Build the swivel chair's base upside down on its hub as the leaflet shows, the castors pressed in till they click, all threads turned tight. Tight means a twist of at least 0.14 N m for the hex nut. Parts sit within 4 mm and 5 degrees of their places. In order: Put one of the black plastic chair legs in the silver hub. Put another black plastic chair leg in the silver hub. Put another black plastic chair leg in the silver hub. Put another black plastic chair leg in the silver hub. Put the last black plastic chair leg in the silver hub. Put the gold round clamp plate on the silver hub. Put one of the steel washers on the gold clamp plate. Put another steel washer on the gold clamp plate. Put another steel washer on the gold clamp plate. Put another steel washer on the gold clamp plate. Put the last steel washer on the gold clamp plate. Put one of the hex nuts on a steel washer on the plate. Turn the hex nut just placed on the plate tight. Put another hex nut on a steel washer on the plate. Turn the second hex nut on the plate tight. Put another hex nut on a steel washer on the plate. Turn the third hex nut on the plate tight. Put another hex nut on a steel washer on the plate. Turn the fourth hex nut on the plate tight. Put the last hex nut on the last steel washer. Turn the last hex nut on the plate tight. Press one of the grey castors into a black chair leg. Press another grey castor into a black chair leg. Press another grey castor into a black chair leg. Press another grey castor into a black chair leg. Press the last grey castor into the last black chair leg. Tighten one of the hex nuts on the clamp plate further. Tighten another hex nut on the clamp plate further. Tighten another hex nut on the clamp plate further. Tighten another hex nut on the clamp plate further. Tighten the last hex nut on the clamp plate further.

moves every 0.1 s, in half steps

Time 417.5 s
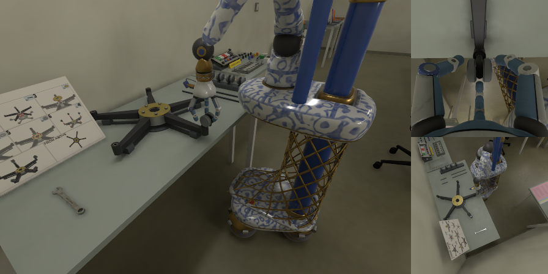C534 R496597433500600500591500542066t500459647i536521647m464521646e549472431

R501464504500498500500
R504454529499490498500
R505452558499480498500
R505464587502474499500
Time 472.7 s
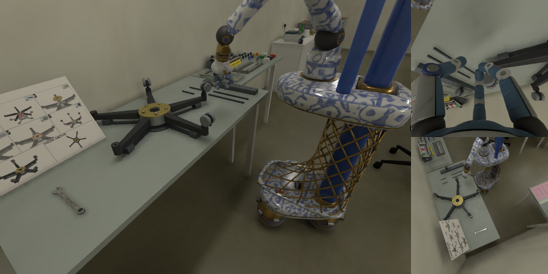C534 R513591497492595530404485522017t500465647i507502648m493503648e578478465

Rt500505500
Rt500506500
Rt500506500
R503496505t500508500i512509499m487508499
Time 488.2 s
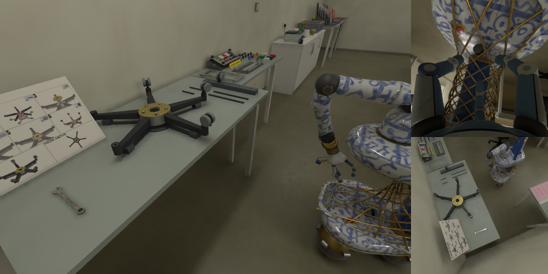C534 R685709450543581459578490562066t500459647i535520647m465521647e630581466

R579534471493504496500
R570538474493504496500
R559536474493504496500
R545528480494504497500
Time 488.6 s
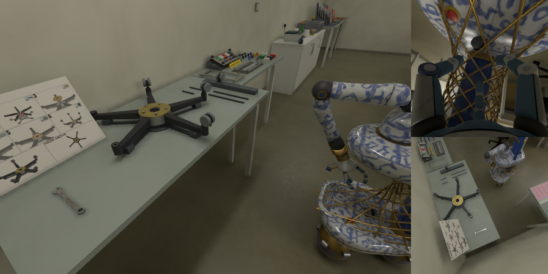C534 R699717444544577453580491560066t500459647i535520647m465521647e635594480

R532520487
R517512494
R504504499500500500500
hold
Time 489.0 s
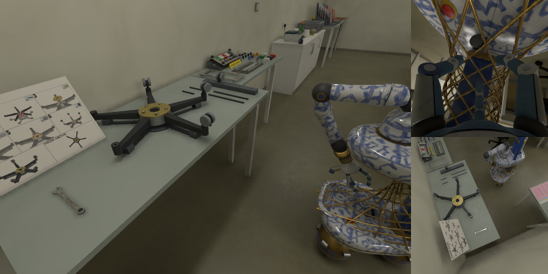C534 R702719443543577453580491559066t500459647i535520647m465521647e638598485

hold
R501502496507506496500t500503500i497499500m503498500
R503506489514514489500t500505499i494497499m505497499
R503508483520520486500t500514497i482490495m517490495
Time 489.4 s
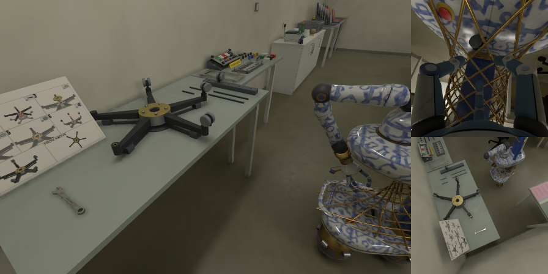C534 R702719442544577454582485555061t500461647i533519647m467519647e638599484

R501510482524524484500t500503499i496498499m504498499
R503510483525526483500t500498501i504502501m497502501
R503510483525526483500
R505510480525526483500t500497501e553518569
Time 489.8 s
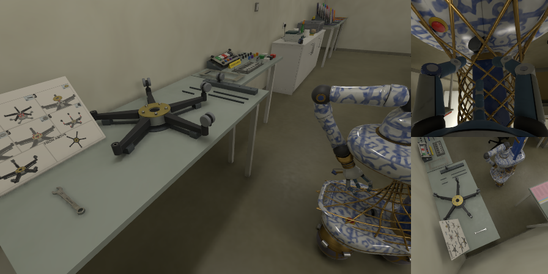C534 R703722438546579461588465532056t500464647i531518646m469518646e639601485

R505510480524524484500e577526593
R501510482525524486500e560530562
R498512482527526487500e531526528
R498512482527526487500e521530513
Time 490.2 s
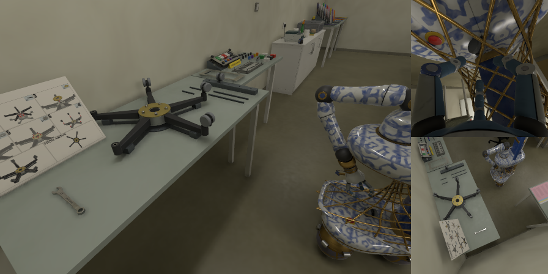C534 R703724434548581466587452511058t500463647i532518647m468519646e650607498

R501512482527526487500e523534511
R503510480527526487500e517532506
R503510480525526488500
R501512482525526488500
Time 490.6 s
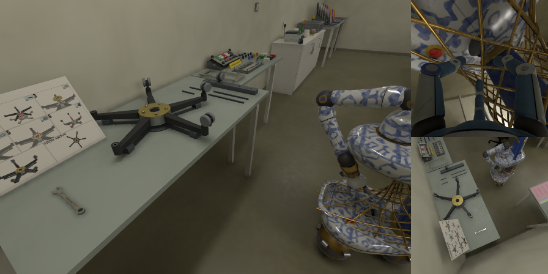C534 R704727430550582472581444481058t500463647i532518647m468519646e654614499

R503510483524524490500
R503508486521520493500
R501506490516514496500
R500502494508508497500
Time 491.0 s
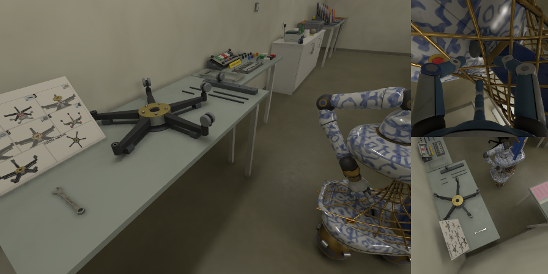C534 R704728428551583477574444464058t500463647i532518647m468519646e655619498

hold
hold
hold
R506510500
R513520498
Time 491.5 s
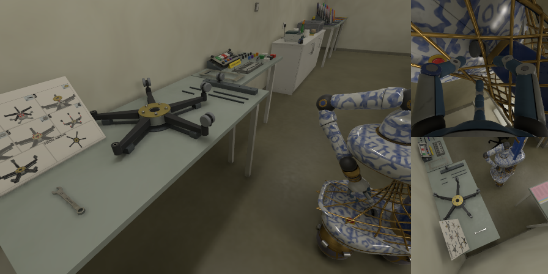C534 R704729427552582477574443463058t500463647i532518647m468519646e656620498

R518530493
R521534490
R523536491
R523536491
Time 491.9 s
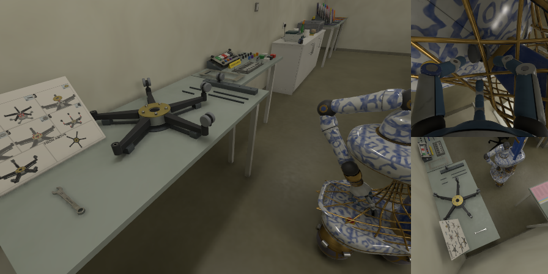C534 R708735426552582477574443463058t500463647i532518647m468519646e658627496

R521534490
R521532490
R520530491
R515526493
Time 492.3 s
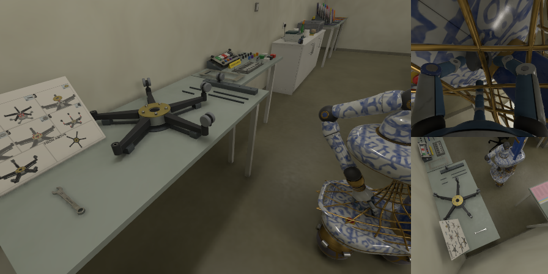C534 R713743424552582477573443463058t500463647i532518647m468519646e661634493

R514522494
R513518496e497516486
R508514497e483508478
R506510497e477502475
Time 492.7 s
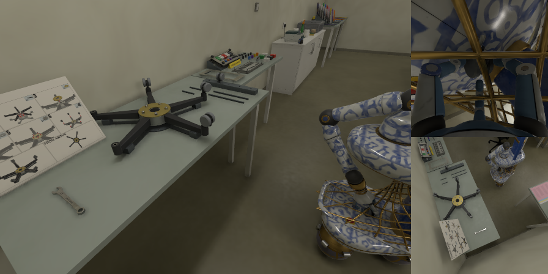C534 R716747423552582477574443463058t500463647i532518647m468519646e660638490

Re486500483
R501502499
hold
Rt500503500i497499500m502499500
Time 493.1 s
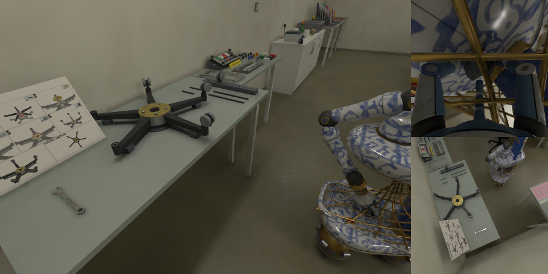C534 R716748422552582477574443463058t500463647i532518647m468519646e659638488

Rt500505500i496498500m504498500
Rt500505500i496498500
Rt500505500i496497500m504498500
Rt500500499i500499500m504497500
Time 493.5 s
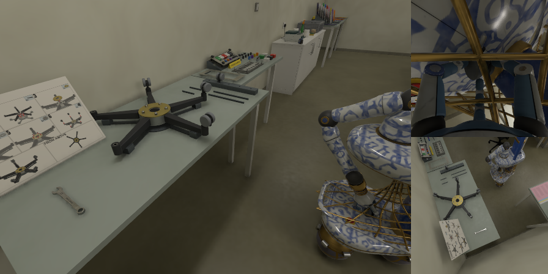C534 R716748422552582477574443463050t500468647i529517647m472517646e659638488

Rt500499500
Ri501500500m504498500
Rm504498500
Rm504498500
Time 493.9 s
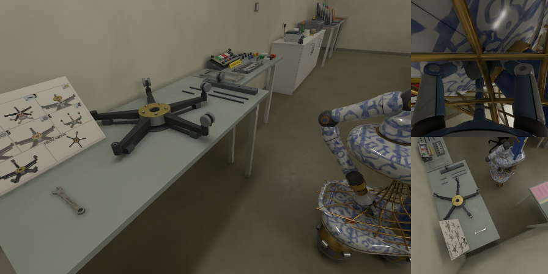C534 R716748422552582477574443463047t500467647i530517647m477514646e659638488

Rm504498500
Rm504498500
Rm504498500
Rm504497500
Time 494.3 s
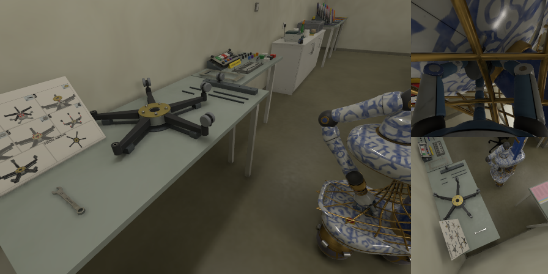C534 R716748422552582477574443463044t500467647i530517647m481511647e659638488

Rm504497500
Rt500503499i496498499m502498499
Rt500507498i491495497m506497496
hold
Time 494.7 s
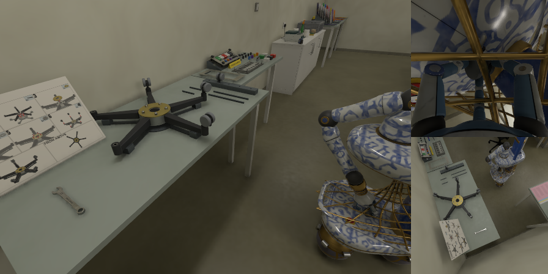C534 R716748422552582477574443463040t500469646i528516646m482510646e659638488

Rm507497497
Rt500505499i492495498
Rt500506499i491494498m507497498
Rt500507498i490493497m508497497
Rt500508497i489492496m509496496
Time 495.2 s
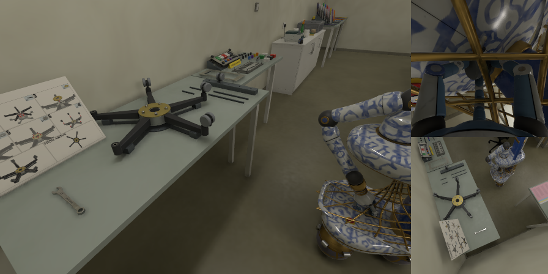C534 R716748422552582477574443463038t500470646i528516647m483509645e659638488

hold
R500500500501498501500t500507498
R497498503510496504500e483500483
R493496507521496507500e466500464
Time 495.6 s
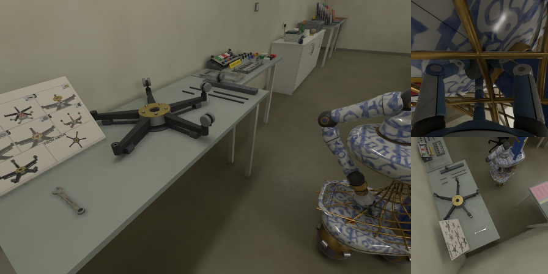C534 R716748423551584482575447461036t500471646i526516646m484508645e657638487

R490496510527494510500e456498448
R490496510528494511500m507498498e454500435
R492496509527494512500t500503499i494494498m504500500e454500427
R493498510527494512500t500501500i497496499m503501500e455500420
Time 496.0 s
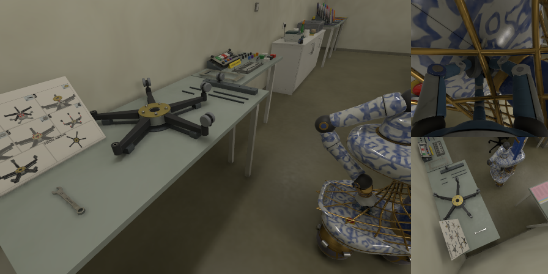C534 R714747425544590501580461455031t500475645i523514645m484508646e648637474

R493500513528492511500t500502500i495497499m505498498e460502413
R493500513530492510500t500502500i495497499m507497498e465502407
R493500513530492510500t500503499i493496498m507495497e471500404
R493500513527494510500t500503499i492496497m508495497e479500410
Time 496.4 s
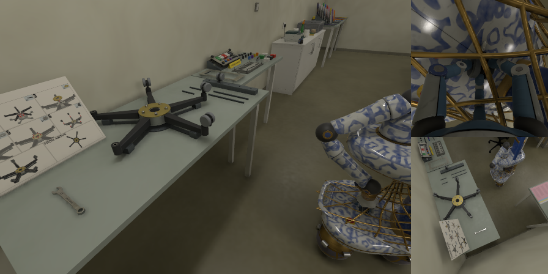C534 R713746428538590522585476453028t500476645i524513646m486508645e641637455

Ri491496497e490500445
R499502504t500503499i491496497m508495496
hold
R500500500
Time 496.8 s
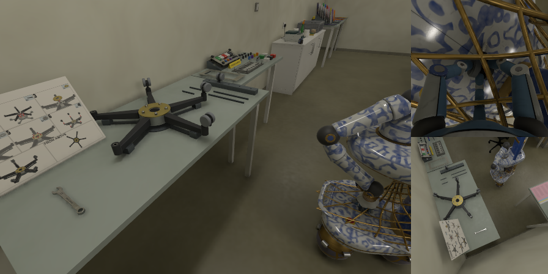C534 R712746429536590526585479452027t500477645i523512646m486508645e639637449

hold
hold
hold
hold
R496500507507500501500t500501500i495498498m505498498
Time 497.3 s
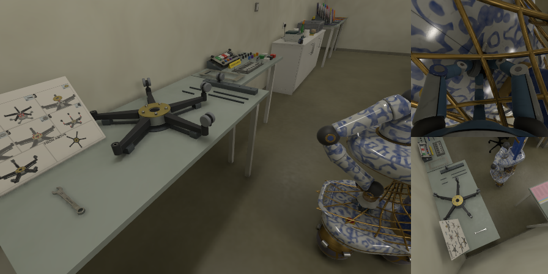C534 R712746429536589526585480452026t500477645i522512646m486507645e639637449

R492500514514500503500t500501500
R493500510511500503500t500501500
Rt500500499
R503500497t500498500i498500499m500500499e498500487
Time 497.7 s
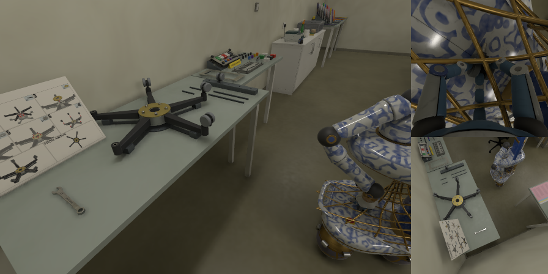C534 R711746431535588532586484451027t500477645i523511646m487508645e639637446

R504498493t500494501i502503500m492504500e498500482
Rt500492502i505504501m486508501
R503498497m486508502
Ri504503501m488508502
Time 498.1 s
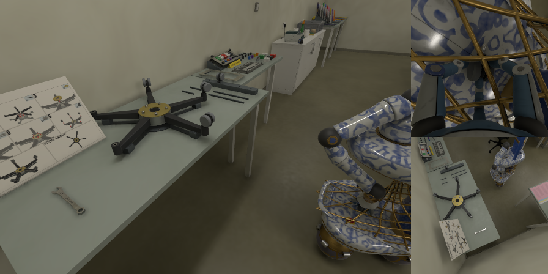C534 R712746430535588532586484451043t500469646i526515646m476513646e639637444

R501498499m490506501
R497488497491502497500m492505501
R494478494482502496500
R491474492477504495500m498502500
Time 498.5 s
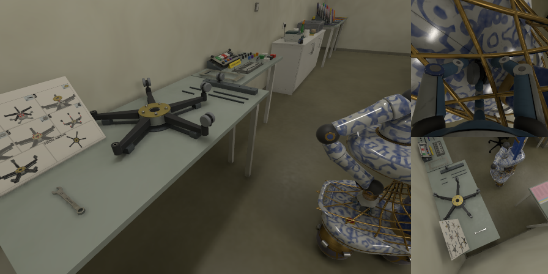C534 R711744429536589526585480451051t500468647i527516646m467518647e637634448

R493472490477504495500m501501500
R493472493477504495500m503500500
R493472493477504495500m504499500
R491478494477506497500m504498500
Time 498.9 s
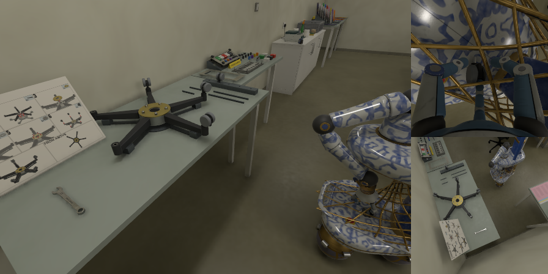C534 R709737426540591508582467454050t500468647i528516646m469518647e635627458

R493484499479506499500m504498499
R494486500480506500500
R494486500482506499500
R493486499482506499500m501499500
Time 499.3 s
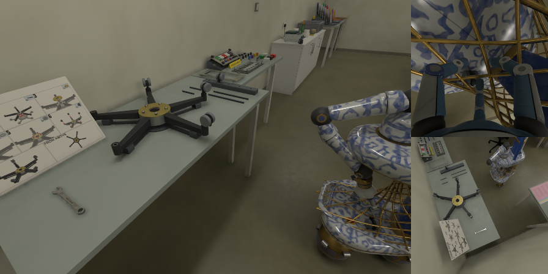C534 R708734426541591493580461455048t500468647i528516646m472517646e637623470

R493486499480506500500
R493488501480508500500
R493488499480508500500
R493486499480506500500
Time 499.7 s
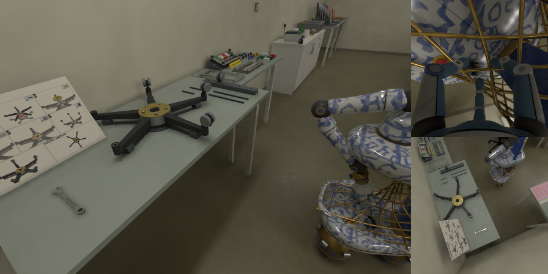C534 R706731425539589478579455457047t500468647i528516646m473516646e641619481

R493488501482506499500
R494494517484506499500
R496500533487504499500
R496502538489504500500
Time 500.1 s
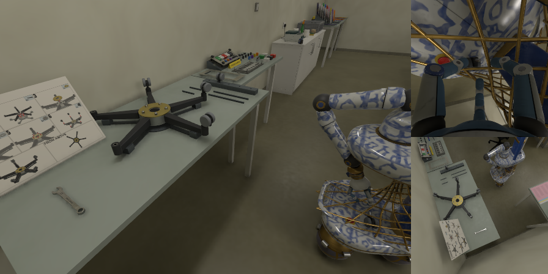C534 R705730429539586468577450460047t500468647i528516646m473516646e646615490

R495504540489502500500
R496504541489502500500
R493504541490504499500
R495504540492504500500
